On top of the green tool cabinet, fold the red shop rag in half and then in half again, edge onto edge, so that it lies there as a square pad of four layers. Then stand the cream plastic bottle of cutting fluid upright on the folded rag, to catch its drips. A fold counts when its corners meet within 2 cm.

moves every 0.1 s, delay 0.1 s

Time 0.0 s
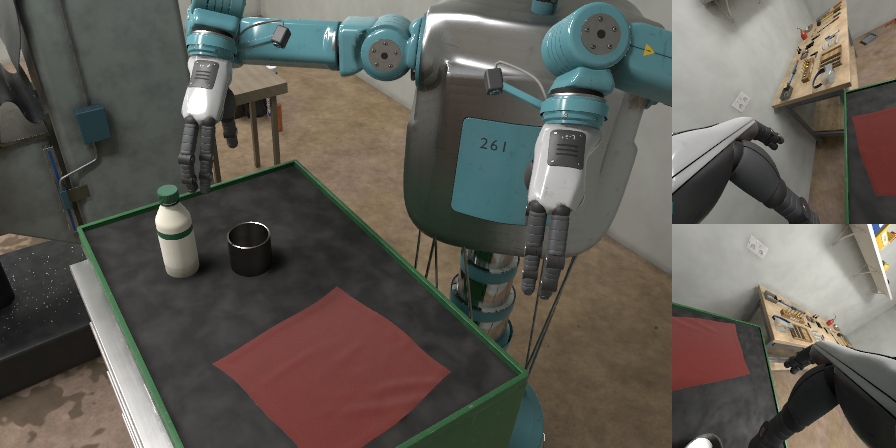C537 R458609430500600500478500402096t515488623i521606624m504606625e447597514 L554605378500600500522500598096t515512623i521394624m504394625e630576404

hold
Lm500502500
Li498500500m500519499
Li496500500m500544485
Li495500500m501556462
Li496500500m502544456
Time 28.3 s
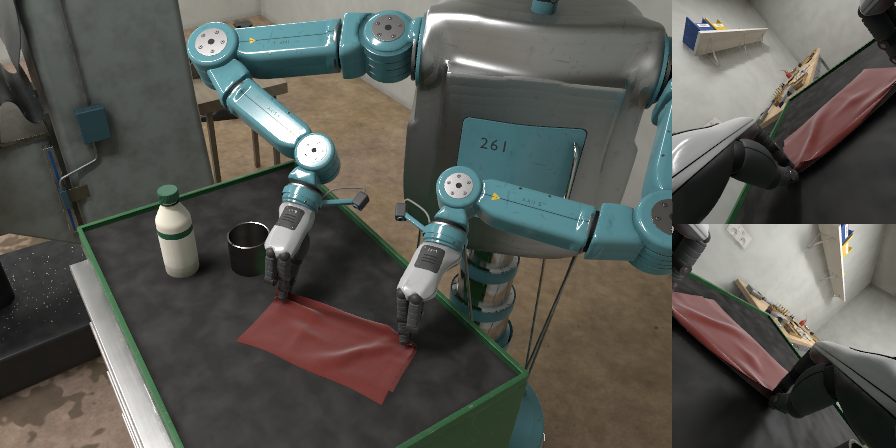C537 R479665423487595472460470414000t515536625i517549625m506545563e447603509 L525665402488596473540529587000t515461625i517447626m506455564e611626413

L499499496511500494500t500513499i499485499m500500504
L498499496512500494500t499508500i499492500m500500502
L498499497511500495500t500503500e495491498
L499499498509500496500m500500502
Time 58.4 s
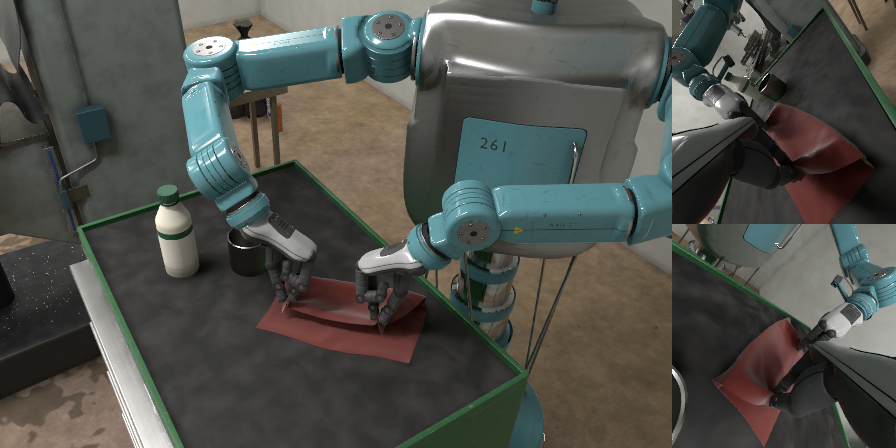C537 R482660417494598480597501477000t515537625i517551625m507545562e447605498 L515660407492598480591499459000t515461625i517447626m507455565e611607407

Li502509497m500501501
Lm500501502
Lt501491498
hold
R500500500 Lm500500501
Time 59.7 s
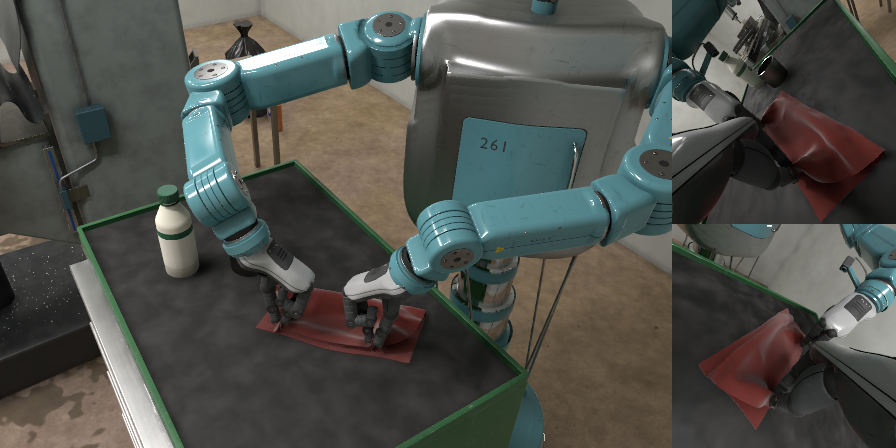C537 R480664409487599496596512476000t515537625i517551625m507545562e450609483 L513664400503599485592491461000t515462625i516448626m507455565e601608412

R501505499502500495500 Lm500501500
R500502500 L500501500m500500502
R500501501500500499500
hold
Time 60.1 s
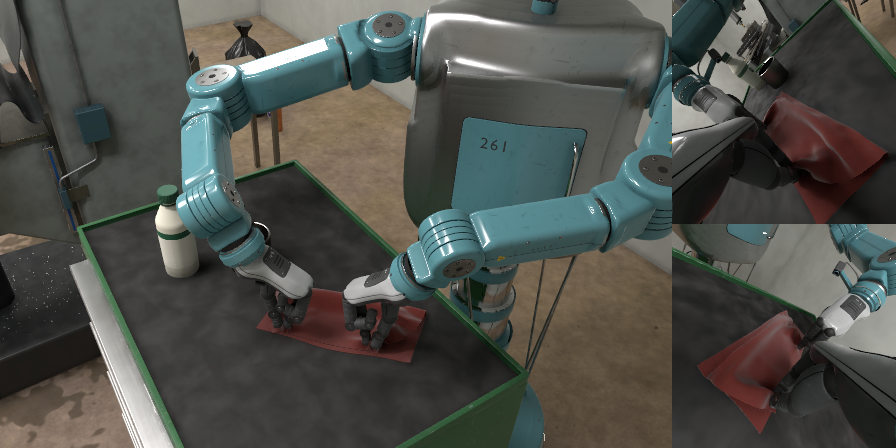C537 R480666409492600498597507476000t515537625i517551625m507545562e451610481 L512666400500599487592495461000t515461625i516447626m507456565e601610412

R500500500 Lm500500501
hold
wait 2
R499501500501500496500 L501502499503500503500
R497503500501499490500 L502504498506501506500
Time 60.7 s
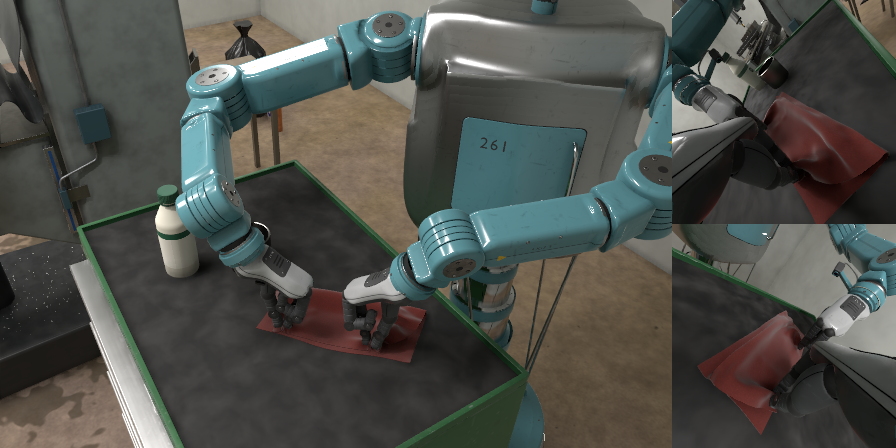C537 R480666409493600498597506476000t515537625i517551625m507545562e451610482 L512666400500599487592495461000t515461625i516447626m507456567e601610412

R497504500500499490500 L502505498505501506500
R498503500 L501502499
Lt501490497
L500501500t501489497i502509497
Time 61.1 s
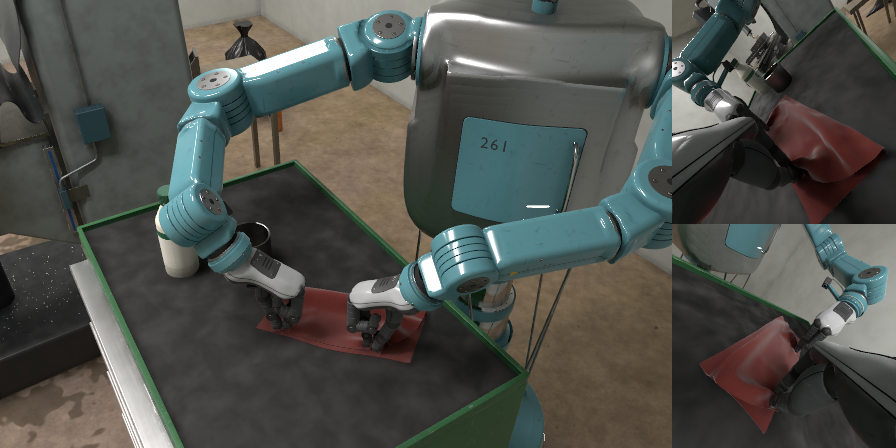C537 R480666409504600498597496477000t515537625i517551625m507545562e451612481 L513667400493600493592503460000t515461625i516447626m507456567e604613412

Lt501488496i502511496m500500499
Lt501487496i502512496m500499498
Lt501487495i502513495m500500497
Lt501486495i502514495m500499497
hold
R499502500t502512496i502490496m500500501 L500501499t501489497i502510497m500500501
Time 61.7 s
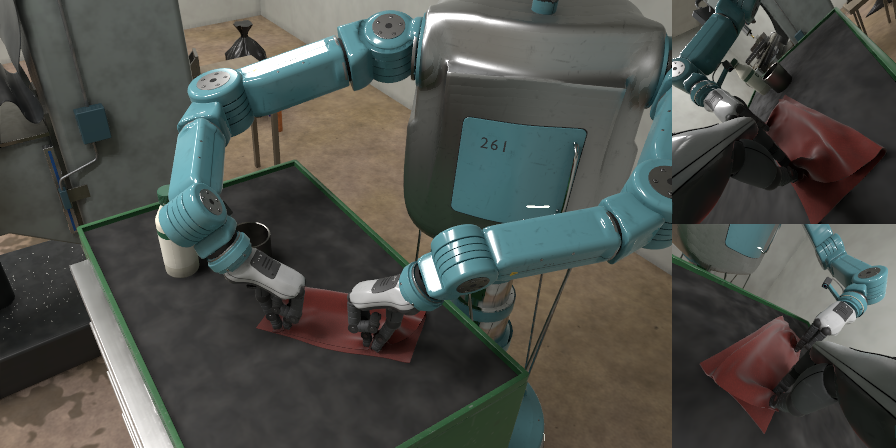C537 R480666409504600498597496477000t515537625i517551625m507545562e451612481 L513667400494600493592503460000t515461625i516447626m507455563e604613412

R498502501t501503498i500500499m500499505 L502501498t501503499i500497500m500501505
R496502501501500501500t501494499i499511500m500499509 L503501498t500516500i499483500m500502510
R496502501t500490499i498516500m500500508 L504501498t500519499i498478500m500501509
R496501501t500488500i498515499 L504501498t500521499i498476498
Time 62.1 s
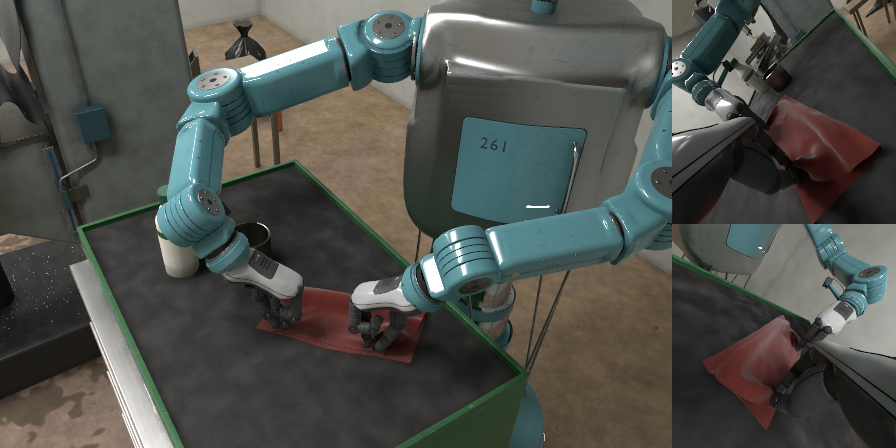C537 R479667409503600499597497477000t515537624i516556625m507544569e451612481 L513667399493600493591503460002t515467625i516442627m507457570e605614411

R496501501t500489501i499508500m500500502 L504501498t500517499i499482497
R496501501500500501500t500492501m500500502 L504501498t500513499i500495499
R496501501t500494501i500499501 L504500498i500502500
R496501501i500499500m500500502 L503501498t500498500i500501501
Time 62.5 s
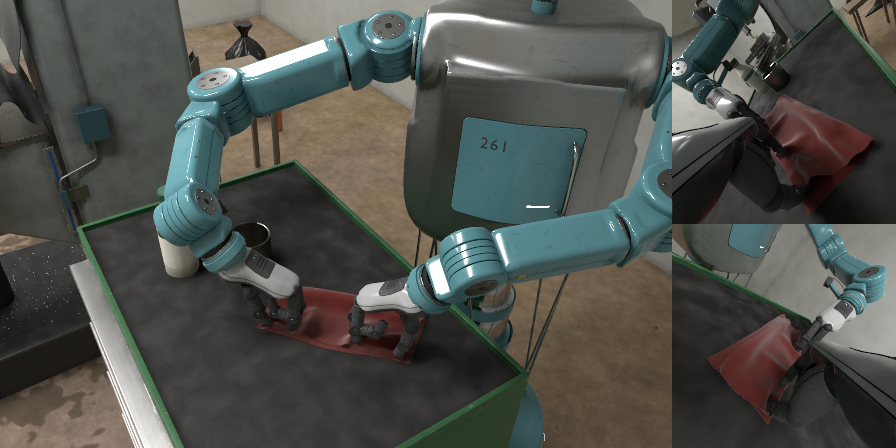C537 R477667409502600499597497477013t515527624i515567625m507544573e451612482 L515667398494600493592503460031t515485623i515422625m507456574e607614410

R496502501t500499501m500499501 L503501498t501489500i501503500m500500499
Rt501506499i501495498m500499500 L503501498t501483500i501506500m500500497
Rt501510498i501492498m500500497 L503502498t501485499i501508499
R499501500t501511498i501491498m500500497 L503502498t501490499i501507499m500500497
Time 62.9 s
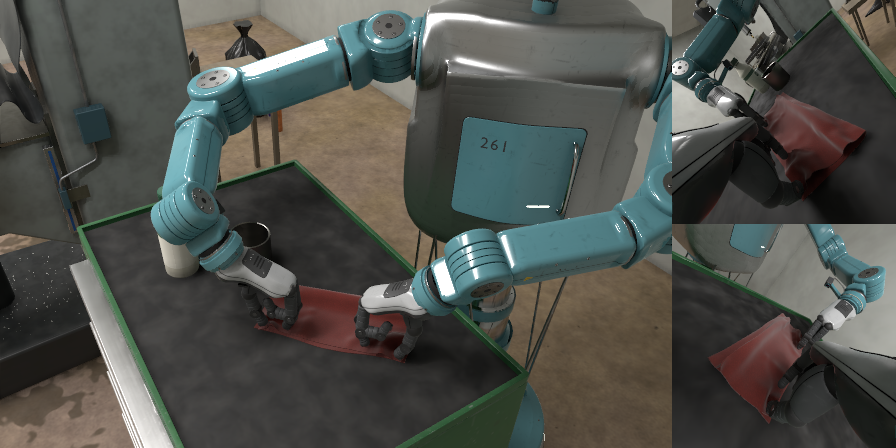C537 R476667410502600499597498477010t515529624i516564624m507544574e451612482 L517667398494600493592503460019t515475623i516427625m507456572e608614410

R500501500m500500497 L503501498t500494499i500505499m500500497
R500501500m500500497 L503501499t500498500i500501500m500500497
Rt500500501i500501500m500500497 L502501499t500501501i500499501m500500497
Rt500498501i500502501m500500497 L501501499i500498501m500500497
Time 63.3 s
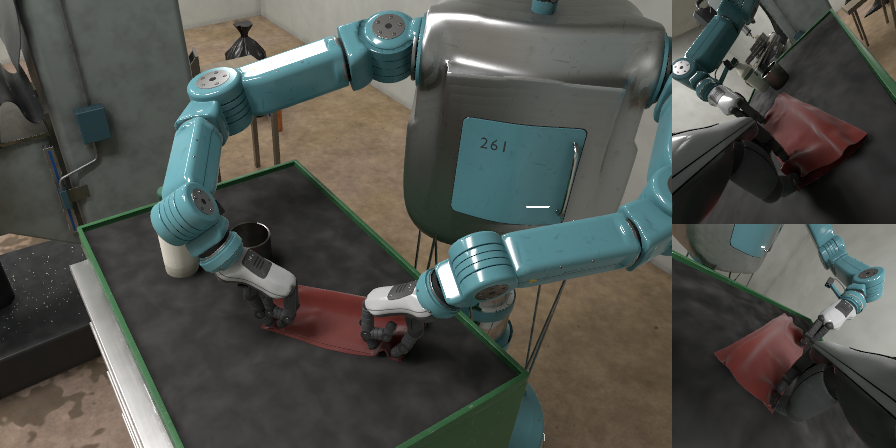C537 R476667410502600499597498477000t516538622i516557623m507544569e451612482 L518667397494600493592503460008t515467622i516432624m507456568e609614409

Rt499497501i499503501m500500497 Lm500500499
Rm500500499 Lt500502501i499499500m500500501
Rt499497501i499502501m500500501 Lm500500503
Rt500496501i500502501m499500503 Lt500503501i499499500m500500504
Ri500502501m499500503 L501502499501500502500i500499500
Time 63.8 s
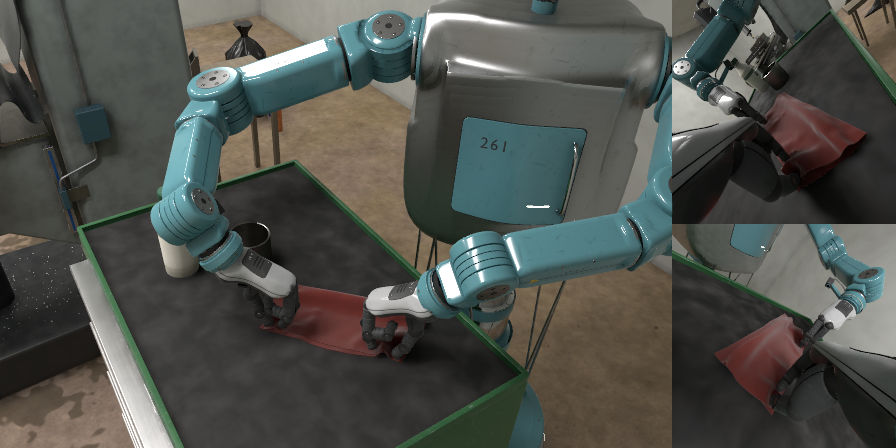C537 R476667410502600499597498477000t515537623i516559624m507544567e451612482 L518667397493600493591503460010t515468623i515430625m507456568e610614409

Rm500500503 L503502499502500505500m500500503
Rm500500503 L506502498502500505500i500499500
L507502497501500504500
L507502497
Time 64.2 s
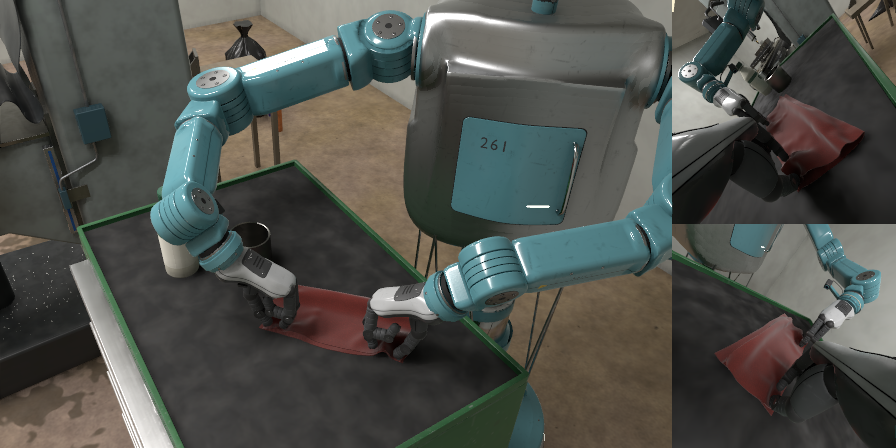C537 R476667410502600499597498477002t515535623i516561625m506544571e451612482 L519667397488599495591509460010t515468623i515429625m507457572e613616408

Rm500500501 L507502498m500500501
R500497500501500501500 L505500498
R500490500501500502500 L502498499
R500479500501501503500 L500494500t500511501i500499500m500500502
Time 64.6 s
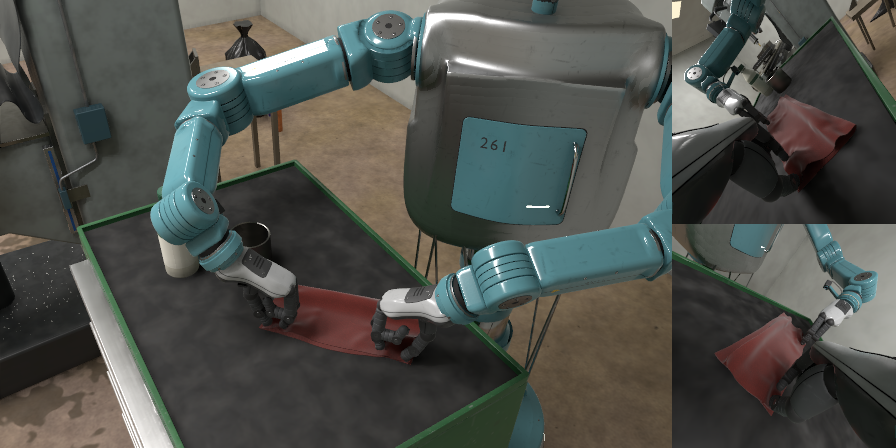C537 R476666410502600500597498477003t515534624i516561625m506544572e451612482 L522667396487599495591510460011t515468623i515429625m507457572e616617407

R500470501501502503500t500495500i499504500m500500502 L500490500500500499500t500514501i500497501
R497463503500506502500t500494500 L500486501500500498500t500510500
R493461507500512500500i499504500 L500485503501499498500t500504500i500498500
R490462510500516499500 L500486506501498497500
